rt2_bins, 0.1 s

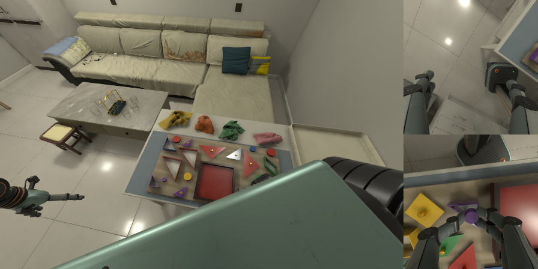R 159 -290 856, 1 2 -100, 56 83 3, 17, tips 0 -17 145, 12 17 146, -12 16 146. L 380 491 1029, 0 0 -100, 0 -100 0, 126, tips 0 75 145, 12 -74 147, -12 -74 147. Base. Head -20 56. Camera 117 -23 1635, 53 -19 -83, -34 -94 0

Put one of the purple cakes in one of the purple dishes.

0 127 127 125 127 126 130 250 128 128 128 128 128 128 128 128 128 128 128 128 128 128 128 0 128 128 128 128 128 128 128 128 128 128 128 128 128 128
